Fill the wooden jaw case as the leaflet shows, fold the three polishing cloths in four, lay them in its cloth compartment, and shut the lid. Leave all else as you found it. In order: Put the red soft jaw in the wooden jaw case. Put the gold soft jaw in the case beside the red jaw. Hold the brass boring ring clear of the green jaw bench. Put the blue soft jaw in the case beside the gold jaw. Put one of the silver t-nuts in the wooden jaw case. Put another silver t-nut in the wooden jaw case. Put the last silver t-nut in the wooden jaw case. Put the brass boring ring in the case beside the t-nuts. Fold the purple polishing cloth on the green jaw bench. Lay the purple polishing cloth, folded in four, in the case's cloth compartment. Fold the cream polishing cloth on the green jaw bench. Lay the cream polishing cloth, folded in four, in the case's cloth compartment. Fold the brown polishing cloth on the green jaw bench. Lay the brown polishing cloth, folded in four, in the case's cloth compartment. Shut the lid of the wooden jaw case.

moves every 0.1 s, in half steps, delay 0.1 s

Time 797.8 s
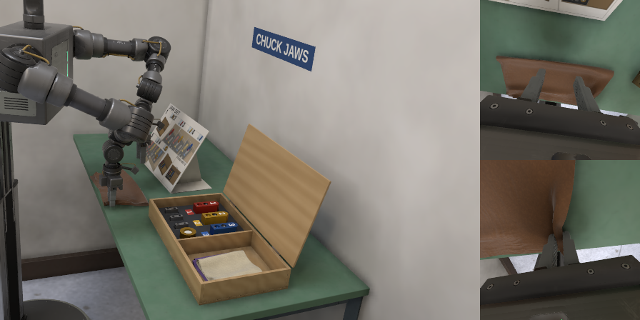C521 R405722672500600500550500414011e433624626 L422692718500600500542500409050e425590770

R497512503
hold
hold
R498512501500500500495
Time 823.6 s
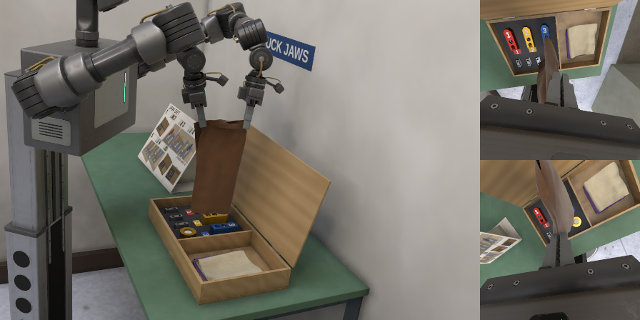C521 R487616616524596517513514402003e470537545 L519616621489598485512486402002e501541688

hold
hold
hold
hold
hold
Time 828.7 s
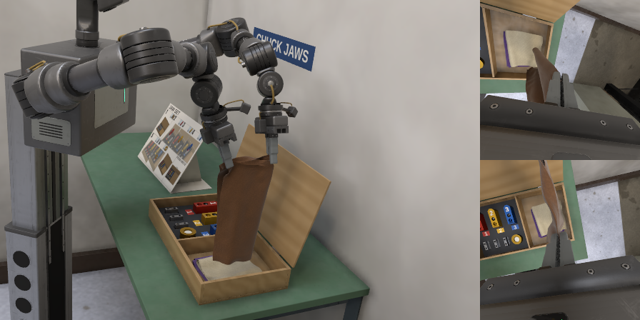C521 R509625557536593508542492409003e461547497 L539625571514595471540468414002e503550647

R502508496 L502508496
L500504498
hold
hold
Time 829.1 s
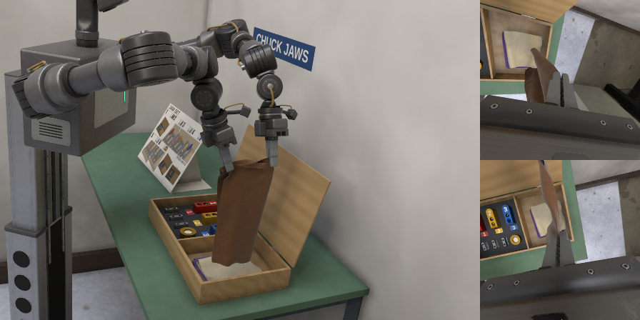C521 R509626557536593508542492409003e462548497 L539626571515595472540468414002e504551647

hold
hold
hold
hold
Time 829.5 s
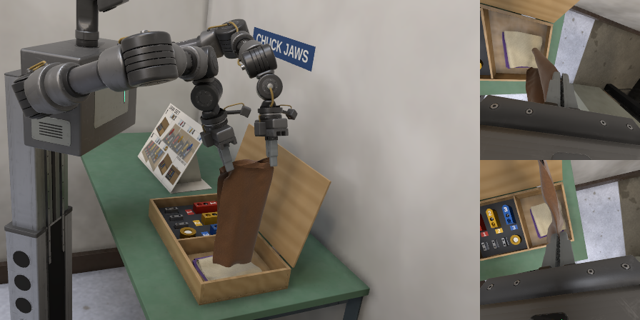C521 R509626557536593508542492409003e462548497 L539626571515595472540468414002e504551647

hold
hold
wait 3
L500500498
R500502498
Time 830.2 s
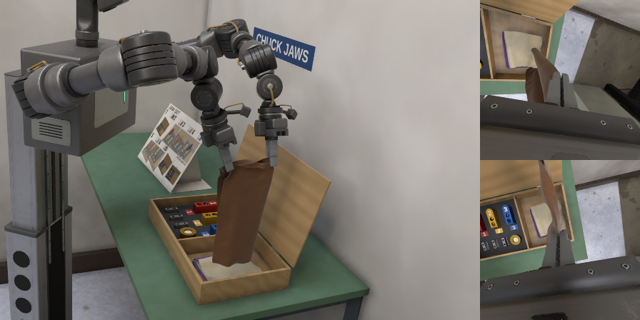C521 R509626557536593508542492409003e462548497 L539626571515595472540468414002e504551647

R500506496498498498500 L502500494
R502510496 L504500492498498498500
R504512496 L506500490
R504512494498500500500 L508500488
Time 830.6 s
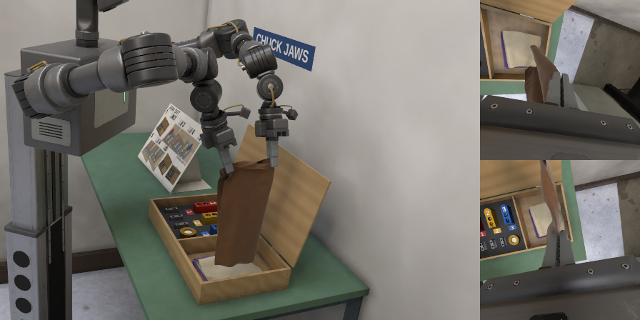C521 R509628556536593507542491410003e462549497 L540626569516594471540467414002e504552646

R504512492498500498500 L508500488498500498500
R504514492 L508500486
R504514492498500498500 L508500488498500496500
R504514492 L508500488
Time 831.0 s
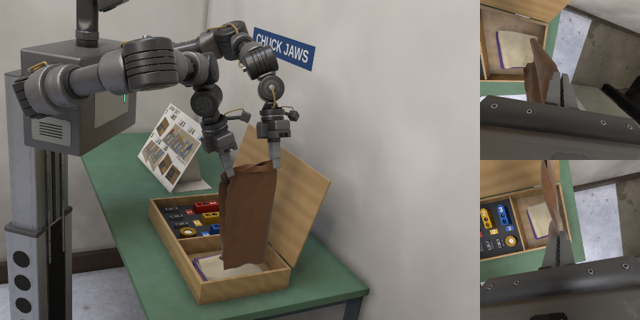C521 R510630555537593507542489410003e463551496 L541626567517594470540466415002e503552643

R504512494496500498500 L506500490498498498500
R504512496 L506500490
R502508498 L504500494
R502506498 L504500496498500498500
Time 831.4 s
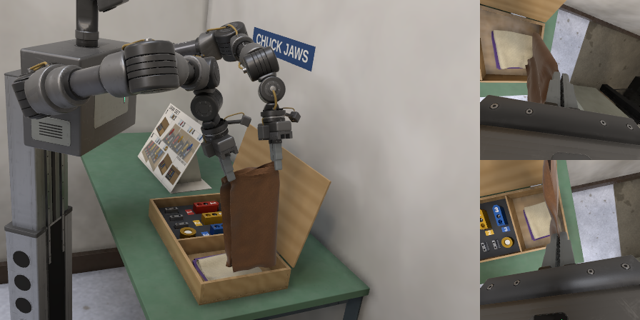C521 R511632554538592505542488410003e463552496 L542627565518594470540465415002e503553642

R500502498
hold
hold
hold
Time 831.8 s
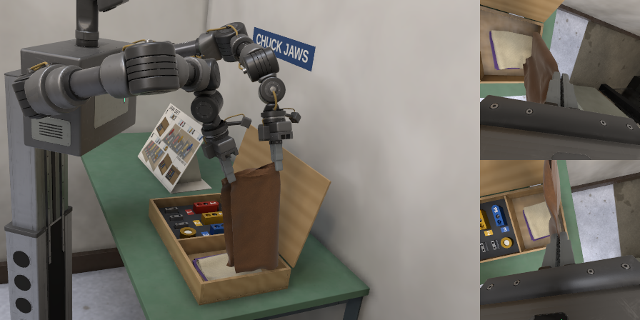C521 R511633553538592505542488410003e463552496 L543627565519593469540464416002e503553642

hold
hold
hold
hold
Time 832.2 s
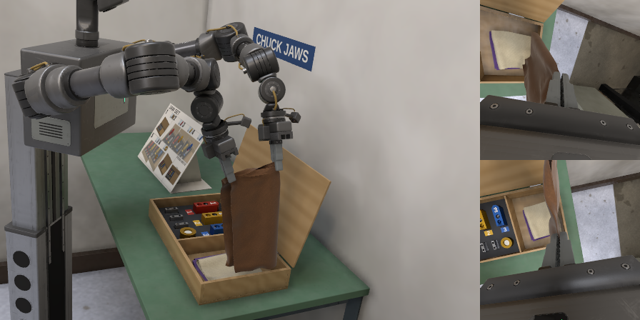C521 R511633553538592505542488410003e463552496 L543627565519593469540464416002e503553642

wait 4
L500500500
R500502498 L500502500
R500504498 L500506500
R500506496 L500508500
R500508496 L500512500
R500510496 L498512500
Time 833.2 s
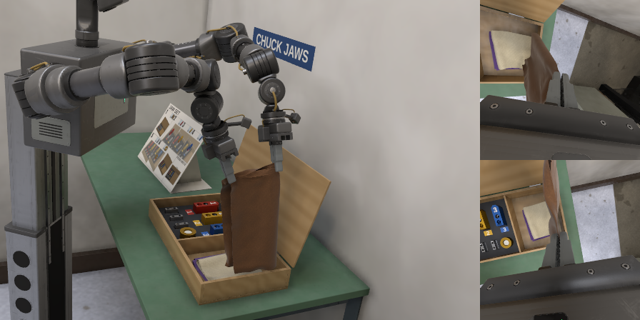C521 R511633553538592505542488410003e463553496 L543628565519593469540464416002e503554642

R500510496 L498514500
R500510496 L498514500
R500510496 L500516500
R500510496498500502500 L498516500
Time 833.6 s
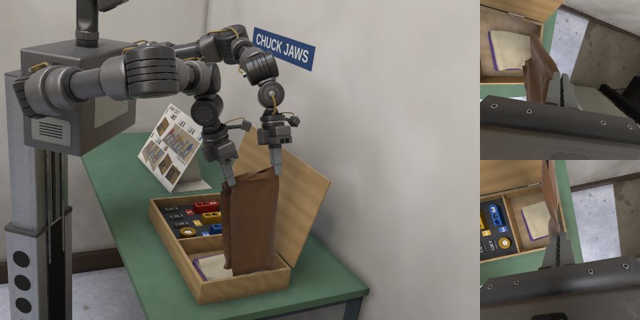C521 R512635552538592505542488410003e464554495 L543630564519593469540464416002e504555642

R500510496 L500514500
R500508496 L500510502
L500506502
L498504500
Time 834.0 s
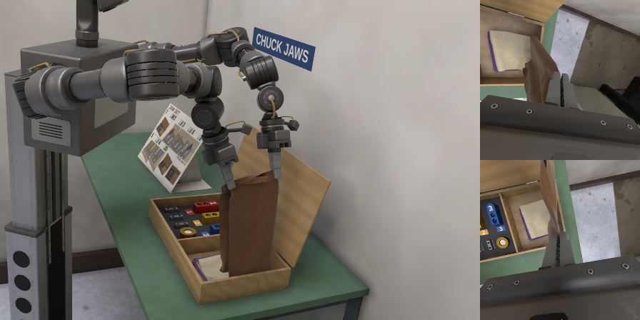C521 R512637551537593504542487410003e464555495 L543633564519593469540464416002e504557642

R498500500 L498502500
hold
hold
hold
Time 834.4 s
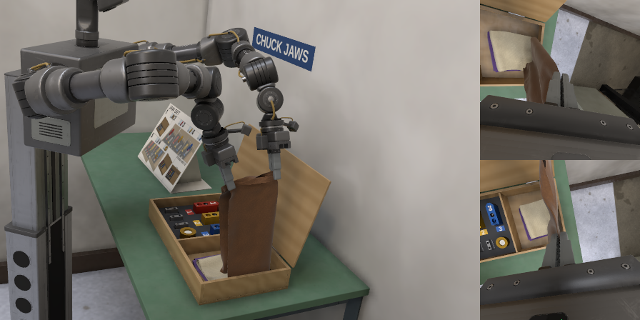C521 R512637551537593504542487410003e464556495 L542633564519593469540464416002e504557642

hold
R500500500 L500500500
hold
hold
hold
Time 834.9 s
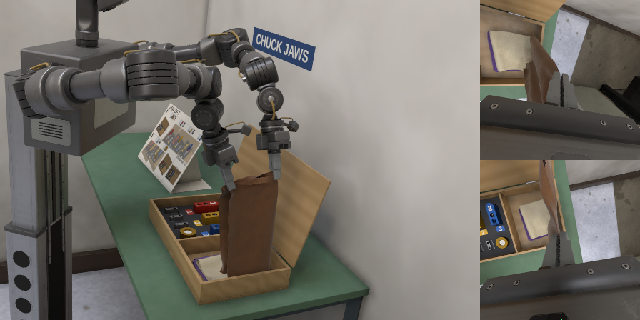C521 R512638551537593504542487410003e464556495 L542633564519593469540464416002e504558642

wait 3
R498502502
R498504502 L500502502
R498508504502500500500 L498508504
R498510504 L498512504
R498514506e504502506 L496514506502502502500
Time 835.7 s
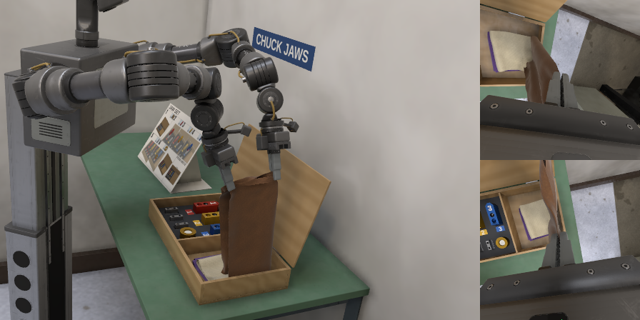C521 R512638551537593504542488410003e464556495 L542634565519593469540464416002e505558642

R496516508 L496516508
R494518512502500500500 L494520514
R492520516 L492522518502500500500
R492520520504500500500 L490520522
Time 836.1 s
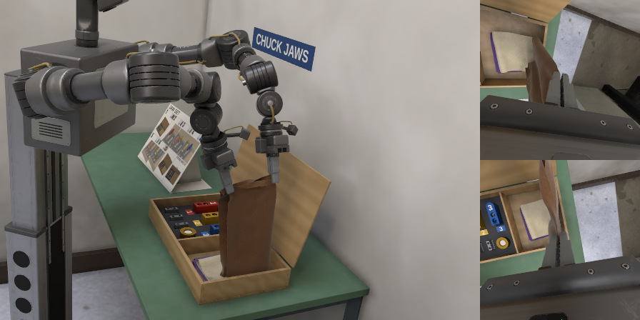C521 R511641553537593505542488410003e465557496 L542637566518594470539465415002e505559643

R491522524504500502500 L489522524504500502500
R491522524 L489522526
R489524524504500502500 L489524524504500502500
R489522524 L491524526504500502500
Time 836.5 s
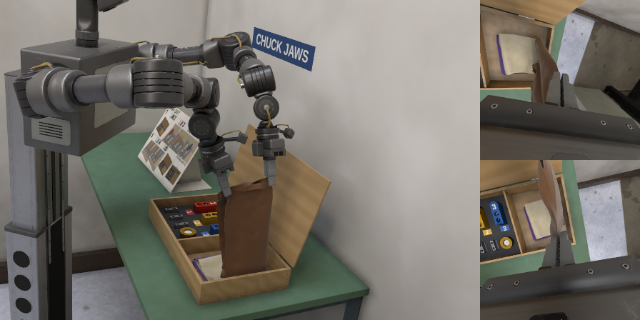C521 R509645557536593508542491410003e467560497 L540641570517594471539467414002e507561647

R489524524504500502500 L489524526504500502500
R489524526504500502500 L487524526504500502500
R487526528504500502500 L487526528504500502500
R487526530504500502500 L487526530504500504500
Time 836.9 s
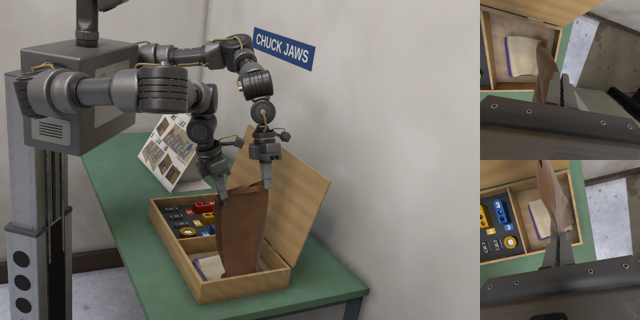C521 R507650561535593510542494409003e470564500 L538646575516595474540469413002e508563650

R487528530504500502500 L487526532504500504500
R487526530504500502500 L487526532506500502500
R487526530504498502500 L487528532506500502500
R487526530506500502500 L485528530
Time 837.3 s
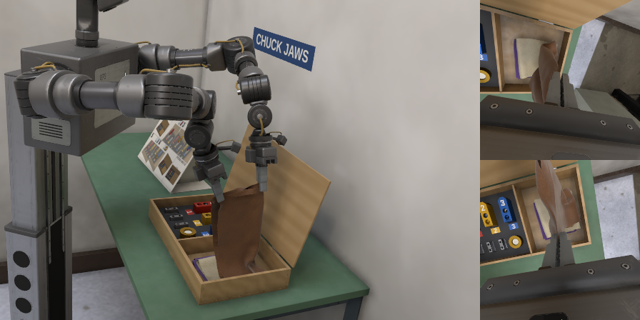C521 R505655567534593512542496409003e472568503 L535651581514596476540473413002e509565654

R487528528506500502500 L487526530504500502500e504506518
R487528530 L487526530504500502500e502502514
R487528530504500502500 L487526532506500502500e502504514
R487526530504500502500 L485526532504500502500
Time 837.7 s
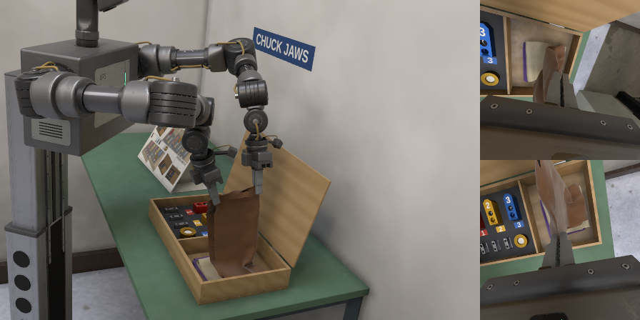C521 R502661573533593515542500409003e475574507 L533657587513597480540476412002e510566658

R485526530504500502500 L487526532504500502500
R487524530504498502500 L487526530504498502500
R487526530504500502500 L487526530504500502500
R487524528504500502500 L487524528504500502500
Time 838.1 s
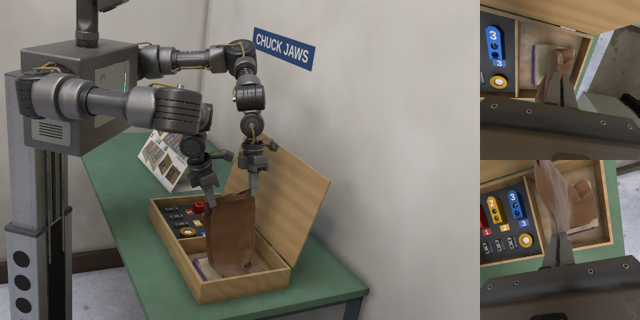C521 R500665578532593517542503409003e477577510 L530661592512598482541478411002e511568660

R487524528504500502500 L489522528
R487522528 L489522530502500502500
R487522528 L487522530502500502500
R487522528502500502500 L487522530504500502500
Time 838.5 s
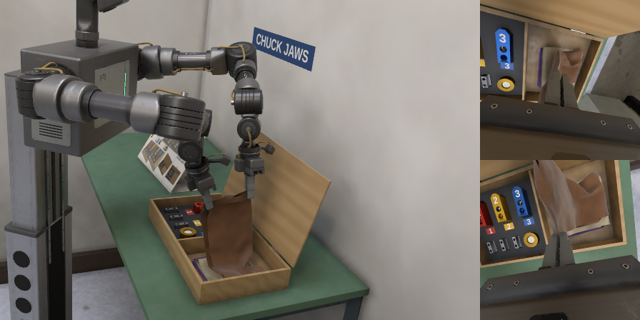C521 R498669583531593520542505409003e478582513 L528665598511598484541480411002e512571664

R489522526504500502500 L487522528
R489522526 L489522528504500502500
R487522526e509516524 L489522526
R487522526502500500500e509516524 L489520528
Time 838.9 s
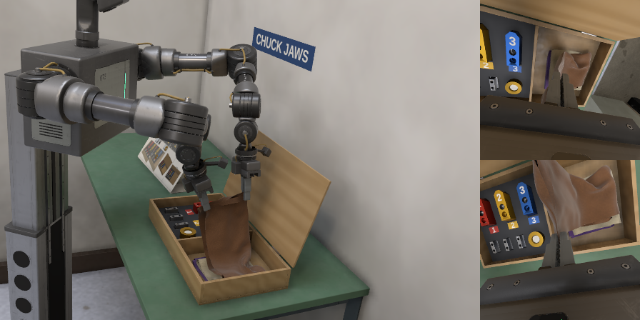C521 R496673589530593521542507410003e480586517 L526670603510598486541483410002e512573667

R489522528e509516524 L487520528502500500500
R487524528504500502500 L487524530502500502500
R489520528 L489518526504500502500
R488520522 L489520524
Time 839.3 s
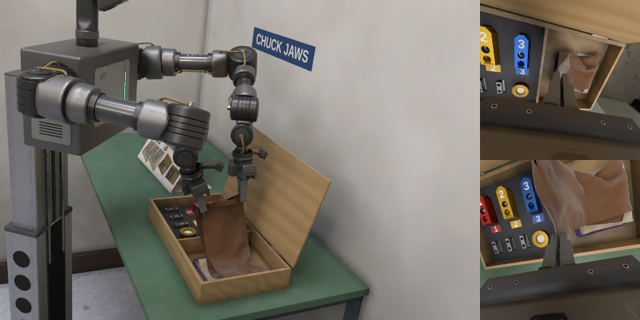C521 R494678594529593523542509410003e481589522 L523673608510599487541484410002e513575671

R490518518502500502500 L488516520
R492512514 L492512516
R494508510 L496508512
L498504506
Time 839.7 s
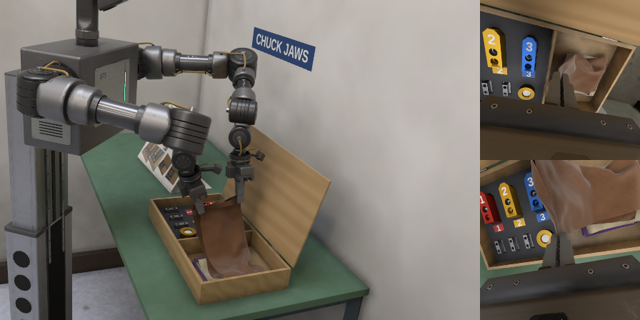C521 R492681598528593524542511410003e481593525 L522677612509599488541486410002e513577673

hold
L500498500502500500500
hold
hold
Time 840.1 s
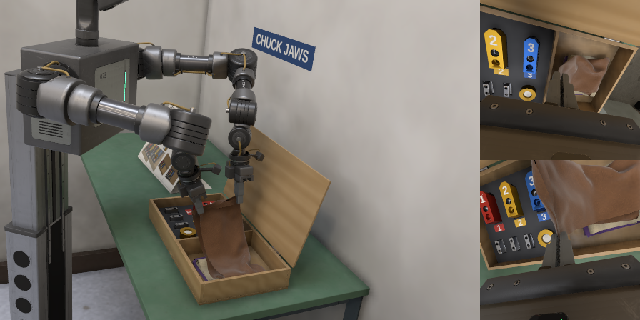C521 R492682598528593524542511410003e481593525 L521677613509599489541486410002e513577674

L500500500
hold
R500498502 L498498502
R498498502 L498496504
R498498504 L496494506
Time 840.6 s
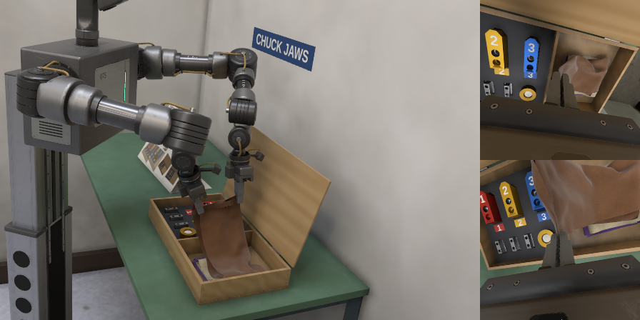C521 R492681598528593524542511410003e481593525 L521677613509599489541486410002e513577674

R498498504502500500500 L496492508
R498498506 L494490508
R498496506 L494490510502498502500
R496496508 L494490510
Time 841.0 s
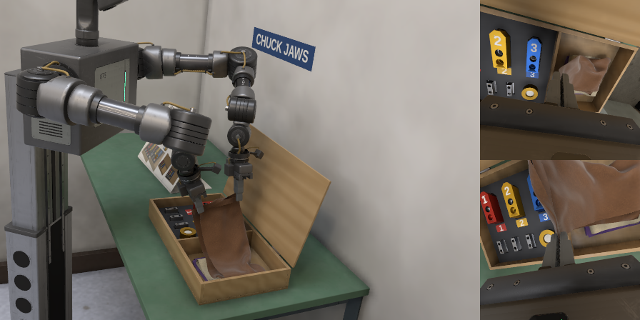C521 R491681599528593525542511410003e481593526 L520676615509599489541486410002e513576675

R496496508 L494490512
R496498508 L494490512
R498498506502498502500 L494490510
R498498504 L496490508
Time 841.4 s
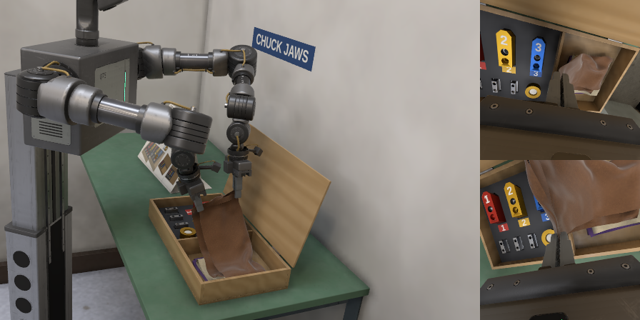C521 R491680601528593525542511410003e482593527 L519674617508599490542487410002e513575677

R498498502 L496492506
R498498502 L498494504
L498496504
hold
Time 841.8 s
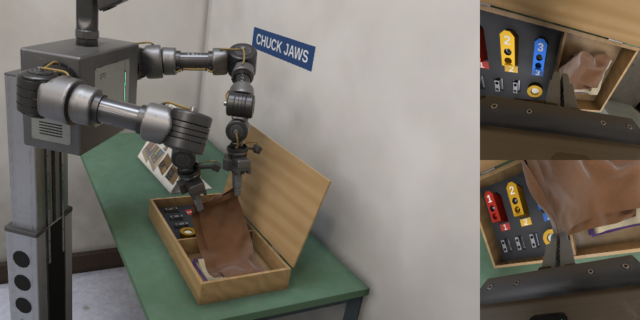C521 R491680601528593526542513410003e482593527 L519673618508599490542487410002e512574678

hold
hold
L500500500
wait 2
R500500498 L502500498
R500502496 L504502494
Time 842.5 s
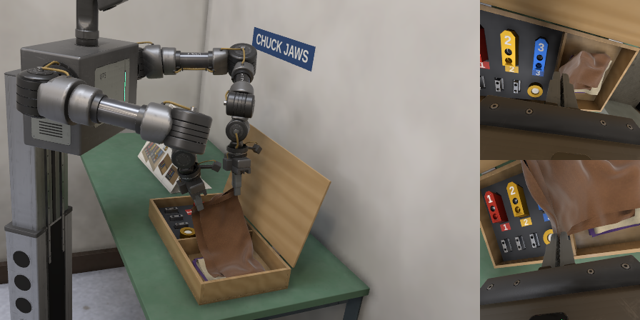C521 R491680601527593526542513410003e482593527 L519673618508599490542487410002e512574678

R502504490498500498500 L506506488
R504506486 L510508482
R508508482498500498500 L511512476500500498500
R510508478498502498500 L513512474
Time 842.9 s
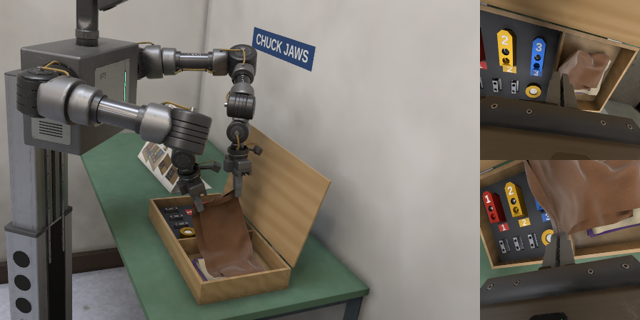C521 R491681600528593525542512410003e481593526 L520674616508599490542488410002e513575676

R511510476496502498500 L513514472498500498500
R511510476 L515514472498500498500
R511510476496500498500 L515516472e499506468
R511510476498500496500 L515514472500500496500e499504466
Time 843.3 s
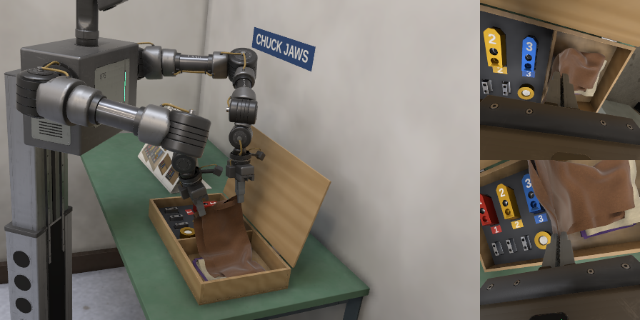C521 R493682596529593523542510410003e481594523 L522676611509599489542486410002e513577672

R511510474498500496500 L515514470
R511510474498500496500 L513514470498500498500
R511514476 L515518472498500498500
R512516478 L515518472
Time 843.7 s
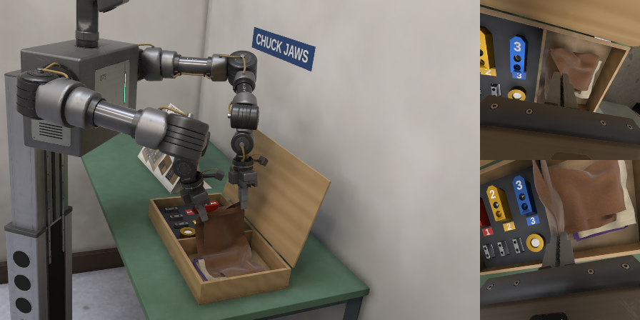C521 R495684591531592522542507409003e480595520 L525679606511599489542486410002e513579666

R514516478500500498500 L515518472500498498500
R514516478500500496500 L515520470500498498500
R513516476 L515518470500500496500
R511516476 L515520470500500496500
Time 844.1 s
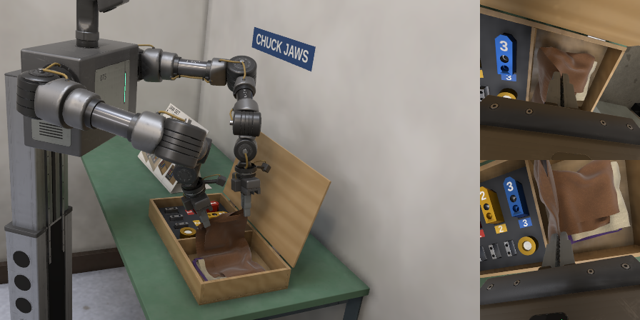C521 R498687587533592521542506409003e478597516 L528683600512599489542485411002e513582660

R512516478500500498500 L515520472500500496500
R512516478500500496500e492506482 L515520474
R512516480 L515518474
R512518480 L513520474500500498500
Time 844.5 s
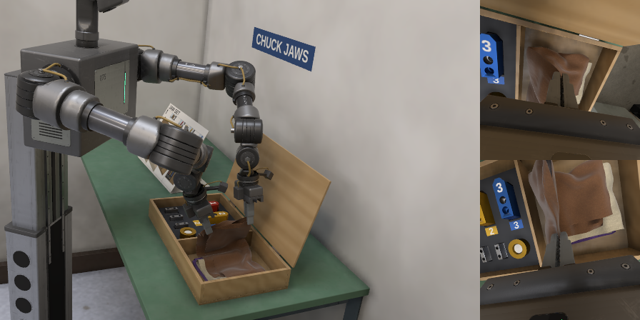C521 R500691583534591521542506409003e477600512 L531687595514598489542484411002e512586654

R512518482502500498500 L513520474500500496500
R510518482 L513520476
R508518484502500496500 L512520478500498496500
R510518484 L512522480
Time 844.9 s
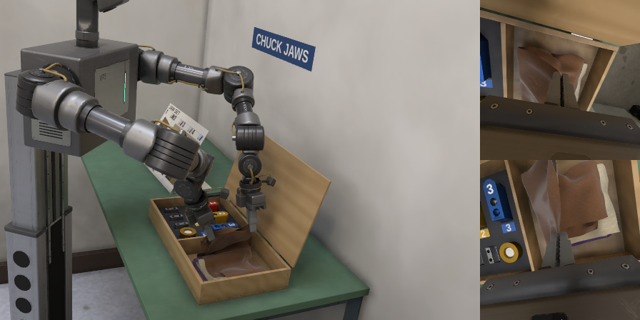C521 R502694579536591522542505409003e475602508 L534690590515598489541483411002e511589649

R510518484 L512522480502498496500
R510518484500500498500 L514522480
R508518484 L510522478
R508518486502500498500 L510522480502500498500
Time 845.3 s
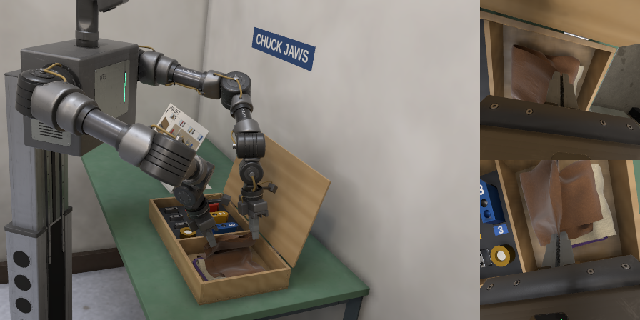C521 R504697576537590522542505409003e473604505 L536694586517598489542483411002e509593643

R506516488502500498500 L510520482
R504516490502500498500 L510520484502500498500
R504516490502500498500 L510518486
R506514490 L508518488502500498500
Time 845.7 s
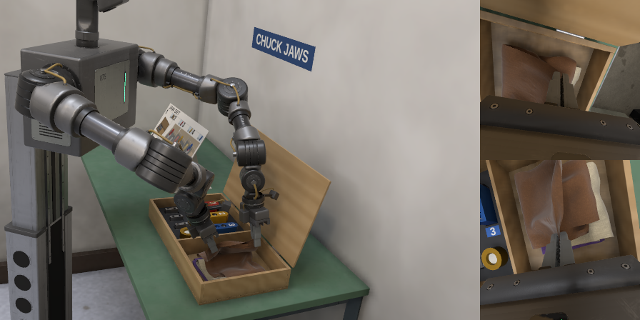C521 R505701574538590523542505409003e471607503 L538698583518598491542484411002e507597638

R504514490502500500500 L506520490
R504512492502500500500 L506518490502500496500
R502512494 L506516490
R502510496 L506514492502498498500
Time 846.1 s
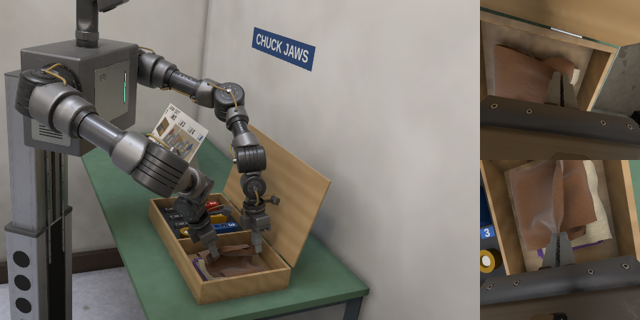C521 R506703572538589524542506409003e470609501 L539702580519598491541484410002e505600634

R502506496 L504512496
R500504496 L502508496
R500502498
hold
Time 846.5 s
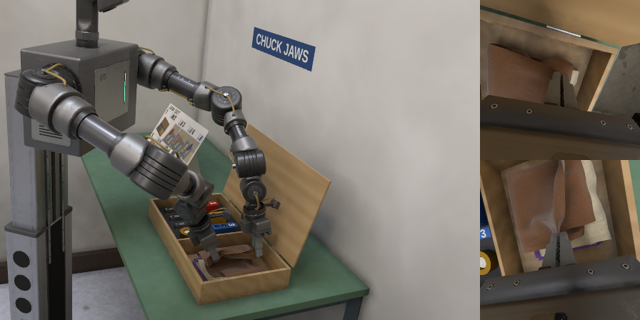C521 R507705571539589524542507409003e469610501 L540704579519598492542485411002e503603631

hold
hold
R500498498502500500532 L502500500500500498533
R502498496 L502500498
R502500492 L504500494
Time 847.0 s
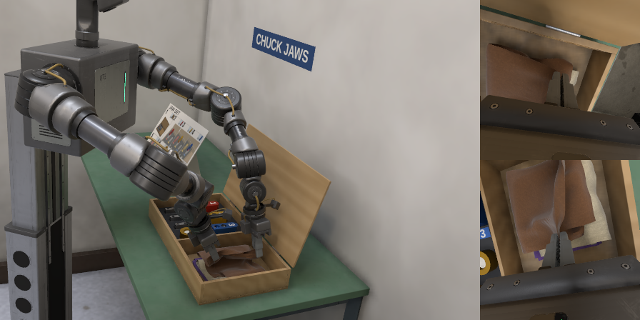C521 R507705571539589525542507409003e469610501 L540704579520598492542484411007e503603631

R506500490 L504500490
R508500486 L506500488
R510500484 L506500486
R510500482 L506500484
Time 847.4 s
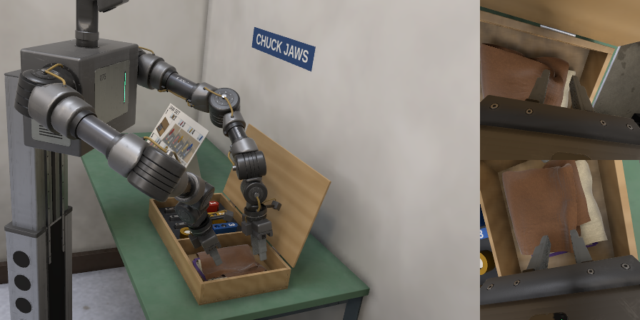C521 R508705569538589525542507409035e468610499 L541704577520598492542484411035e502604629

R510500480500500498500 L506500484
R508498480 L506500484
R508500482 L508498486
R508498484 L506492488500502500500
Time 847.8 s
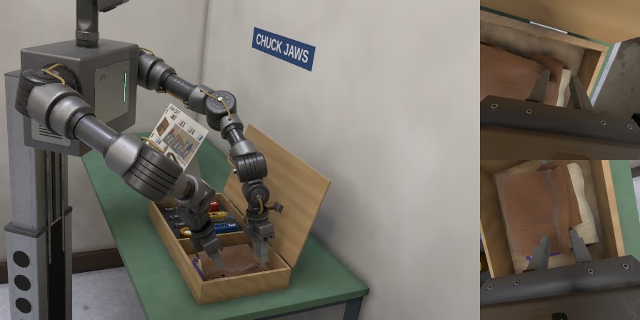C521 R510705565539589525542507409035e467610497 L542705574520598492542484411035e499605625

R510498484 L506488490
R508492484 L504482494
R506488486 L502480494
R504482490 L500474496
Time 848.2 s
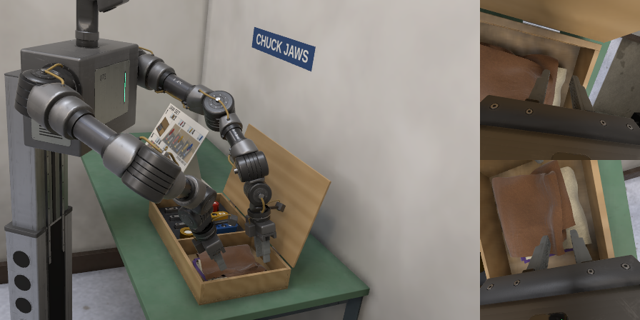C521 R511704562539589525542507409035e466609495 L543702572520598492541484410035e498605622

R502476494 L500472500
R500470498 L498468502498500500500
R500466500e506468498 L498466504
R498464500e506468500 L496462504496500502500
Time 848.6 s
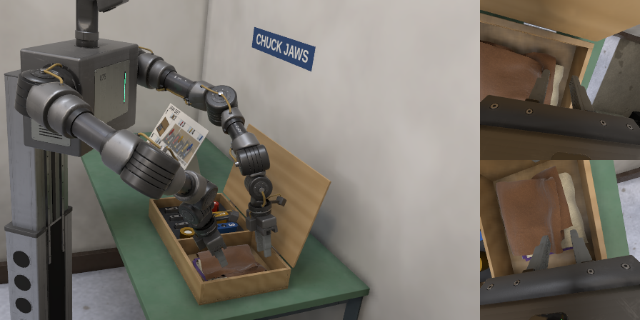C521 R512700561539588525542507409035e466606493 L543697572520598492541484410035e500601624

R498460502498500502500 L496460504
R494456502496500502500 L494456506496500502500
R494450504 L492456506496500500500
R492450506496500502500 L494456508496500500500
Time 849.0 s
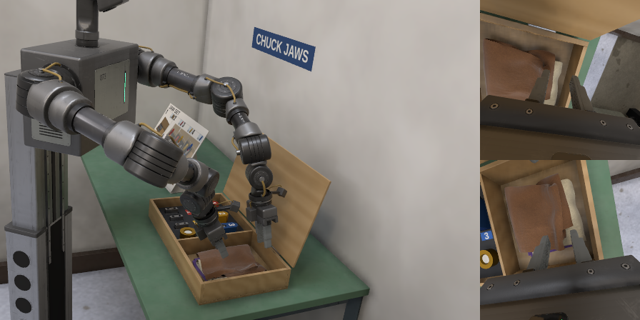C521 R511692561539589524542506409035e467599493 L542689573519598490541482411035e503594628

R494450506496500502500 L494458506496502502500
R494454506 L494464504496502502500
R496460504496500502500 L494468504
R496472504 L494478502498500500500
